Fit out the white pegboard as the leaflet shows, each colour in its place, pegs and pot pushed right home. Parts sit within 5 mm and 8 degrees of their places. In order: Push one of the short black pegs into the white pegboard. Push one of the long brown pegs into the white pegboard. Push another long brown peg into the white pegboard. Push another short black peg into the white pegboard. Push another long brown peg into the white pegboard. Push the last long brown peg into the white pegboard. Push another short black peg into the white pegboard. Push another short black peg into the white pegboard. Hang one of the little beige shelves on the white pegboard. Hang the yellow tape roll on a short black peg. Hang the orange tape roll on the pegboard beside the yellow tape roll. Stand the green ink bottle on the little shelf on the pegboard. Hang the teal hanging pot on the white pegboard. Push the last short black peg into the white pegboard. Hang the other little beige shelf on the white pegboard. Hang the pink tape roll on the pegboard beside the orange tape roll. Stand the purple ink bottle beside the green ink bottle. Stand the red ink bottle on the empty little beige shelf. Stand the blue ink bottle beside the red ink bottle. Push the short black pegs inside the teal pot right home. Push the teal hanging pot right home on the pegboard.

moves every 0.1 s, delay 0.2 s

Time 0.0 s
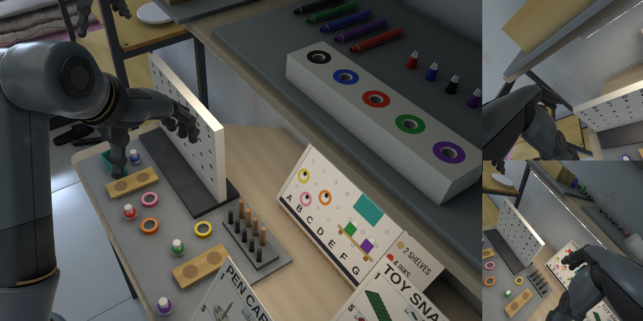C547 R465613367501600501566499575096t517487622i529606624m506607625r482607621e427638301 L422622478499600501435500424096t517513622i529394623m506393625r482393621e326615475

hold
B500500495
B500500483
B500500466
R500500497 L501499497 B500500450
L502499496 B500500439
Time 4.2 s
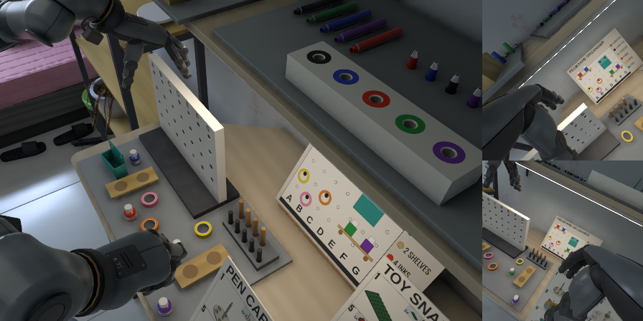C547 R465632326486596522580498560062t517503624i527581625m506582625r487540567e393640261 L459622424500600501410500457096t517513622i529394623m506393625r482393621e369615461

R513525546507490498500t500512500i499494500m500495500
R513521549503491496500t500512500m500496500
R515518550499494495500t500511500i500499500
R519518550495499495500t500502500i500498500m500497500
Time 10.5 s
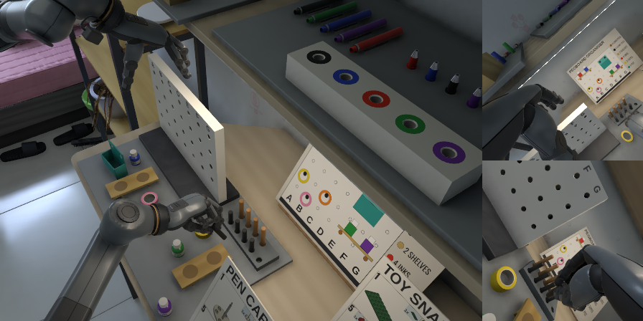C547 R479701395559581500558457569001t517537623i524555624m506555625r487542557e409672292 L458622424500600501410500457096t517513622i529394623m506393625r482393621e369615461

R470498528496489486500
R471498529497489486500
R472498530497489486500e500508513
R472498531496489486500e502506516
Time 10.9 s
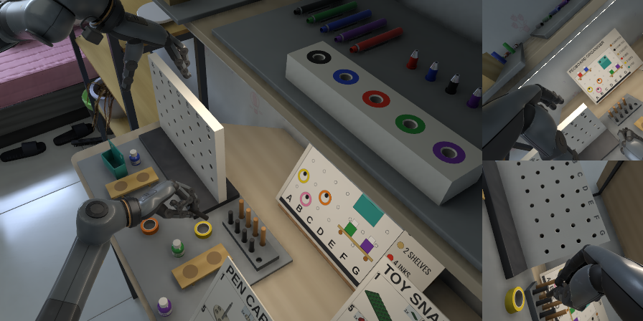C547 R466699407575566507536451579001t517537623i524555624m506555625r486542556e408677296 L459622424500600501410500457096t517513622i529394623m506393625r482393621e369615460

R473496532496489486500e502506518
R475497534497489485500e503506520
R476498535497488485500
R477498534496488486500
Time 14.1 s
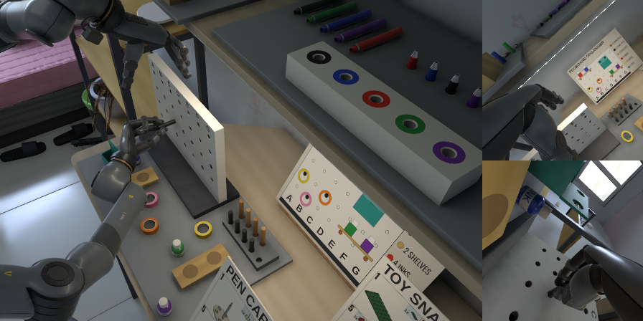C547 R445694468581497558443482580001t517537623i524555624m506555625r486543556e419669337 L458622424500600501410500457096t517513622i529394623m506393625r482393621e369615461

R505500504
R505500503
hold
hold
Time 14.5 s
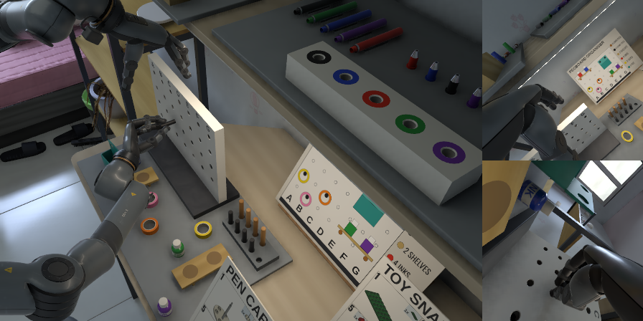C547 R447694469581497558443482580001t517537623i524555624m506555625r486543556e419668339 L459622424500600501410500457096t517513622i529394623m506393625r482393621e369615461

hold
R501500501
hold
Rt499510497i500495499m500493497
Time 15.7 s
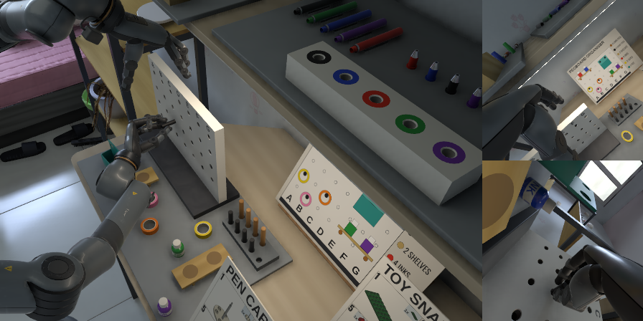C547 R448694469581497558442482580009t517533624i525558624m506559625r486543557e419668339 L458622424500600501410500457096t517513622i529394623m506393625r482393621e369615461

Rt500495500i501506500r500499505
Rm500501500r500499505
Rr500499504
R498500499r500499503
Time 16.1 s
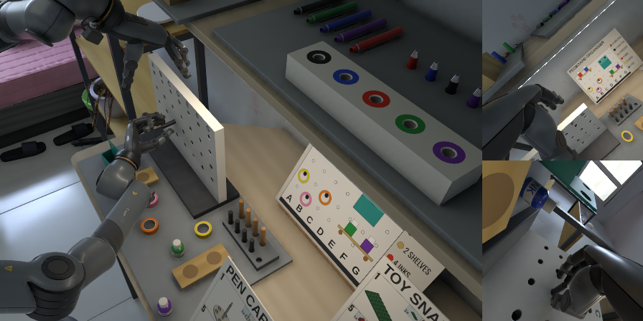C547 R447694469581497558442482580028t517525623i526569625m506569625r487541563e419668339 L458622424500600501410500457096t517513622i529394623m506393625r482393621e369615461

R491500495
R484500490
R481500484501502502500r500500501e497511483
R482500481501504505500
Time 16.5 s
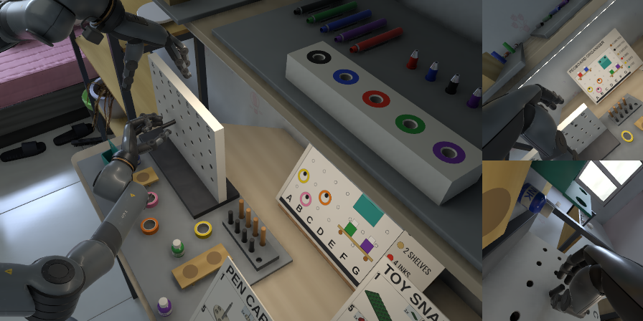C547 R444694467581498558442482580027t517525623i526569625m506569624r487540566e418670336 L459622425500600501410500457096t517513622i529394623m506393625r482393621e369615461

R489500478501506509500
R496498476502508512500
R502498475502510514500
R505499474502510515500
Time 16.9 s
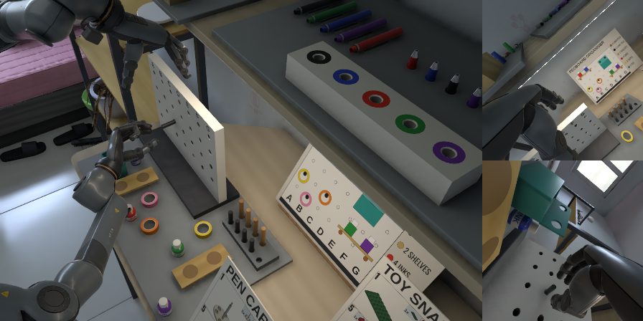C547 R439694458586508551453473584027t517525623i526569625m506569624r487540567e415676326 L458622424500600501410500457096t517513622i529394623m506393625r482393621e369615461

R509500472502510515500
R511500471502510515500e497502480
R514500471502511515500e499499480
R517499471502511515500e498498480
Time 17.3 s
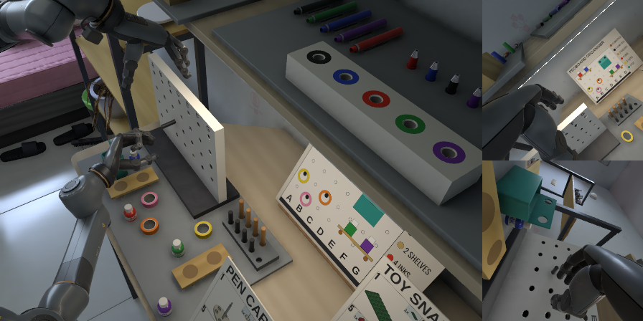C547 R442695447588524540470463588027t517525623i526569625m506569624r487540567e413680319 L458622424500600501410500457096t517513622i529394623m506393625r482393621e369615461

R519499471502510515500e499496481
R521498471501510515500
R523498473501510515500
R525498474502511515500
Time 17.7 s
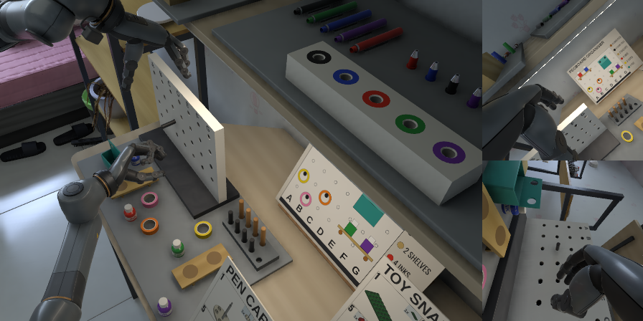C547 R451695432585546526496456590027t517525623i526569625m506569624r487540567e412677308 L458622424500600501410500457096t517513622i529394623m506393625r482393621e369615461

R526498475502511516500
R527498476502510516500
R528498479501510515500e506486492
R529498481501510515500e508485495
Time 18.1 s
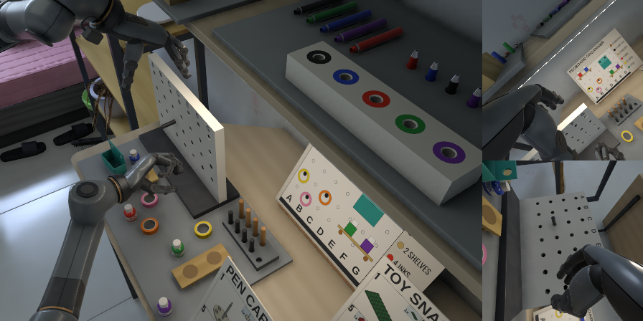C547 R461695422576563517518455588027t517525623i526569625m506569624r487540567e413675303 L458622424500600501410500457096t517513622i529394623m506393625r482393621e369615461

R530497483502510515500e508486498
R531498485502511515500e508486501
R531498488501510515500e508487505
R531498490501510515500e509487508
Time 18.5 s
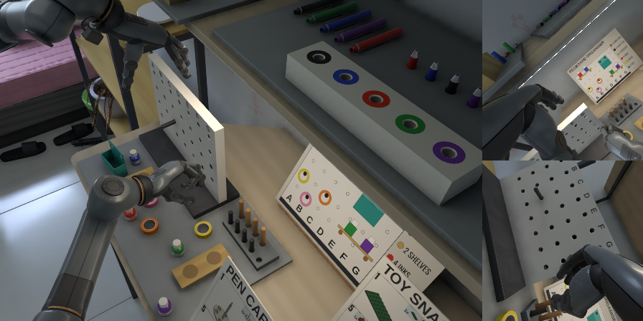C547 R475695412559580507544461581027t517525623i526569625m506569624r487540567e416668301 L458622424500600501410500457096t517513622i529394623m506393625r482393621e369615461

R530498493502510515500
R529498495502510515500
R527499497502510515500
R526500498501510515500
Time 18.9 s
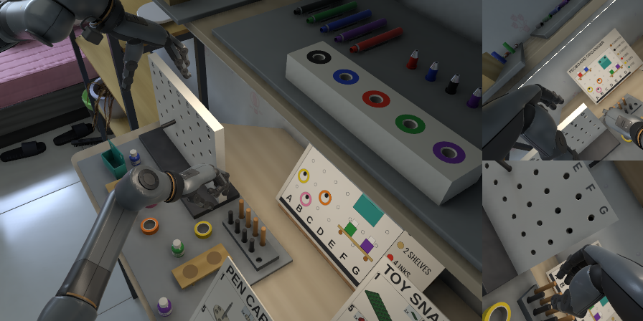C547 R488695408540592502563471572027t517525623i526569625m506569624r487540567e420662305 L458622424500600501410500457096t517513622i529394623m506393625r482393621e369615461

R526501499501510516500
R523503501502510515500
R520503501502510514500
R516503501501508512500
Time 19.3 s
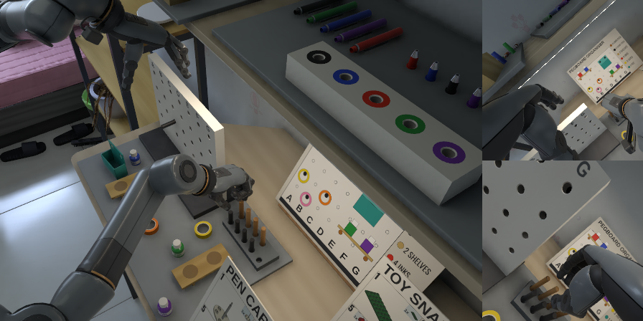C547 R498696408517599500579487560027t517525623i526569625m506569624r487540567e424659315 L458622424500600501410500457096t517513622i529394623m506393625r482393621e369615461

R512504502501506509500
R508505502501504506500
R504504501
R501501500500501500500
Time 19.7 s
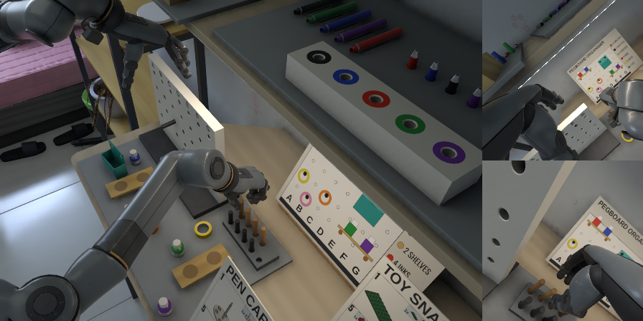C547 R503698408501600501585498553027t517525623i526569625m506569624r487540567e425656324 L459622424500600501410500457096t517513622i529394623m506393625r482393621e369615461

hold
hold
R500507500
R501514500
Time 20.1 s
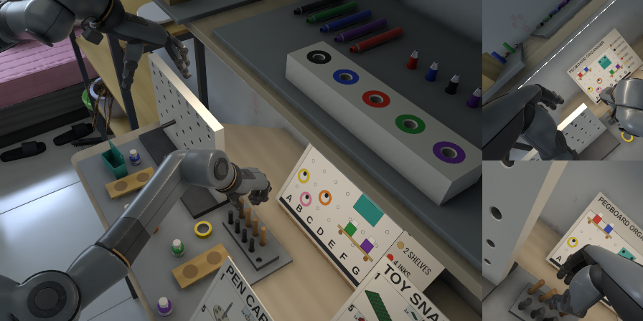C547 R503699408501600501586499552027t517525623i526569625m506569624r487540567e425656325 L458622424500600501410500457096t517513622i529394623m506393625r482393621e369615461

R501517500
R500516499
R499514499
R499511500
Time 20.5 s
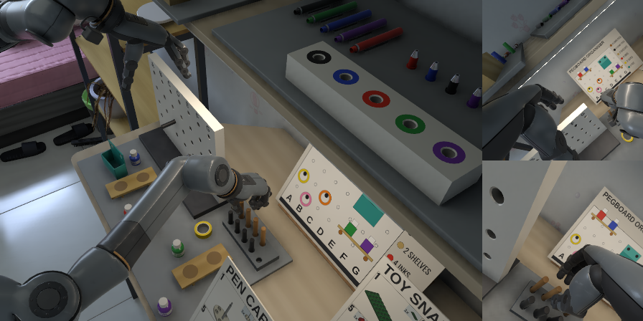C547 R504705408501600501585499552027t517525623i526569625m506569624r487540567e424659325 L459622424500600501410500457096t517513622i529394623m506393625r482393621e369615461

R500506501
R500502500
hold
hold
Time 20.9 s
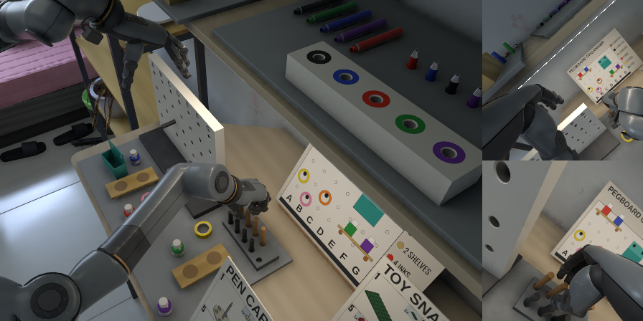C547 R504708408501600501585498552027t517525623i526569625m506569624r487540567e424660326 L458622424500600501410500457096t517513622i529394623m506393625r482393621e369615461

Rt500502500i500498500m500498500
Rt500505500i500496500m500495500
Ri500496500
R500500500t500504500i500495500m500495500
Rt500504500i500495500m500495500
Rt500504500i500495500m500495500
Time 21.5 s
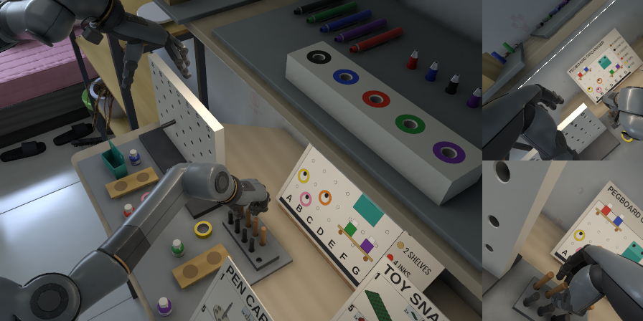C547 R504708408501600501585498552019t517529623i525565625m506565624r487540567e424660326 L458622424500600501410500457096t517513622i529394623m506393625r482393621e369615461

Rt500504500i500495500m500495500
Rt500504500i500495500m500495500
Rt500504500i500495500m500495500
Rt500504500i500495500m500495500
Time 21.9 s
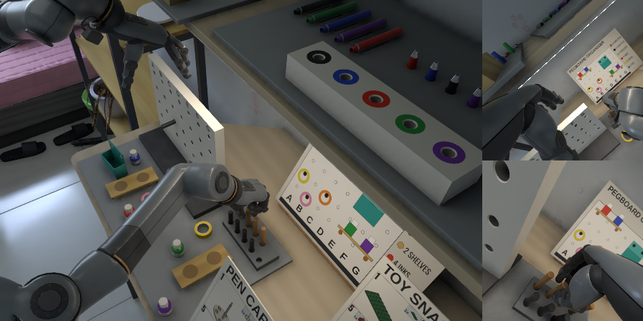C547 R504708408501600501585498552009t517534623i525559625m506559625r487540567e424660326 L458622424500600501410500457096t517513622i529394623m506393625r482393621e369615461

R500498500t500499500i499495500m500500499
R500489500t500504499i500498499m500498499
R499479500t501511496i500497498m500496497r500500498
R497469501499497497500t502516494i500496497m500493497r500500497e504487492
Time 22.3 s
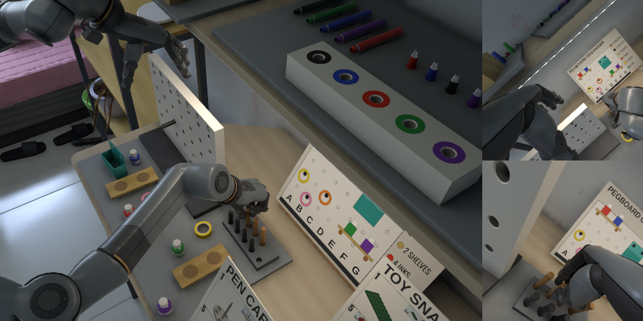C547 R504708408501600501585499552005t517534624i524555625m506556625r487540567e424660325 L458622424500600501410500457096t517513622i529394623m506393625r482393621e369615461

R494464500497494494500t501512496i500496498m500495498
R490469499496492491500t501510497m500494498r500500497
R488477499496490488500i500495498r500500497
R486484499495488487500t501510497i500494498m500493497
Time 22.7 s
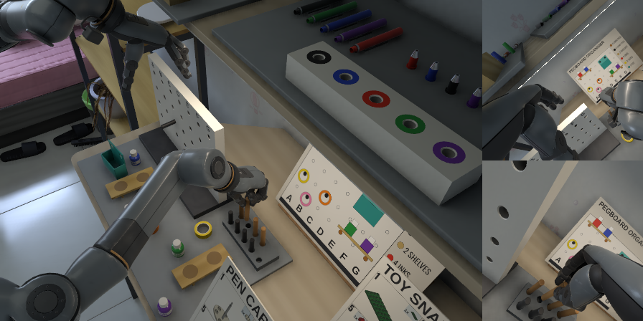C547 R502694408508600498582494557002t517537623i524556624m506556625r487540564e425655321 L459622424500600501410500457096t517513622i529394623m506393625r482393621e369615461

R485488498495488487500t501512496r500500497
R485491499495488487500t501514495i499493498m500492496
R483493500495488487500r500500497
R481496501494488487500r500501497
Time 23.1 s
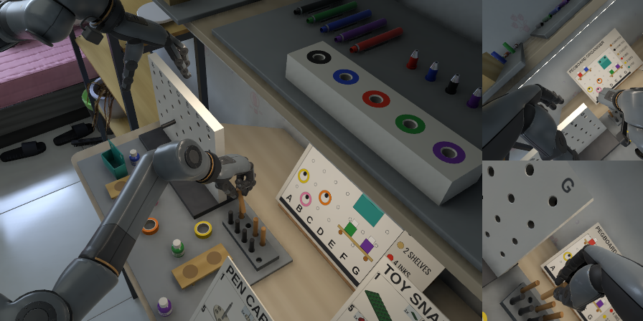C547 R497687408528596494569484571002t517537623i524555624m506556625r487541561e425655312 L459622424500600501410500457096t517513622i529394623m506393625r482393621e369615461

R480498501494488487500
R480501502495488488500
R479503503495488488500r500501499
R478505504495488487500
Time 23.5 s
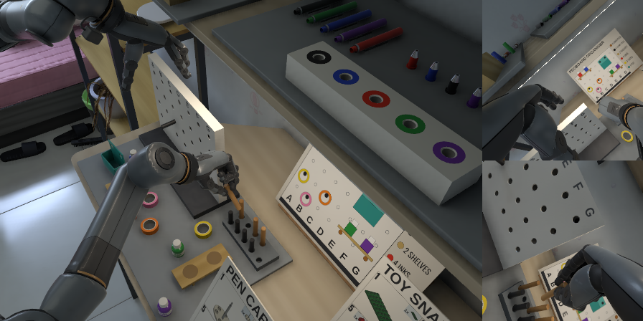C547 R489685408548587493551478583002t517537623i524555624m506556625r487541557e423656306 L458622424500600501410500457096t517513622i529394623m506393625r482393621e369615461

R477505504495488487500
R476507505495488487500e496503490
R477509505495489487500
R477510507495489487500
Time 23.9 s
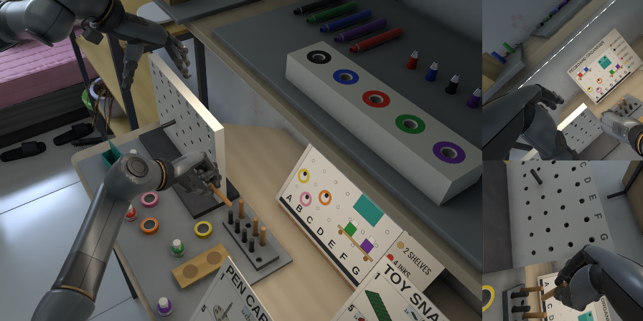C547 R480687410565576497530477593002t517537623i524555624m506556625r487542557e421658301 L459622424500600501410500457096t517513622i529394623m506393625r482393621e369615461

R476510508495488487500
R476511509495488487500
R476511510495488487500
R476512510495488487500
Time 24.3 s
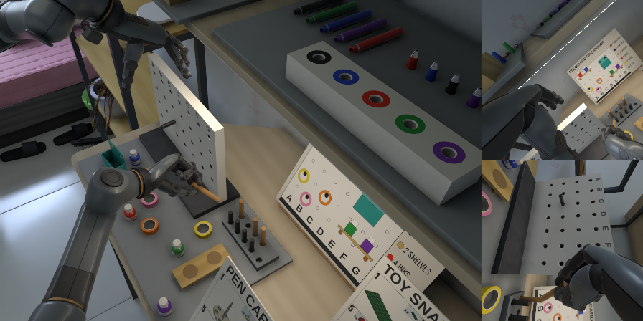C547 R470691413579561505509481598001t517537623i524555624m506556625r486542557e418662299 L459622424500600501410500457096t517513622i529394623m506393625r482393621e369615461

R477513511495488487500
R479513512495488487500
R480513513495488487500
R480512513495488487500
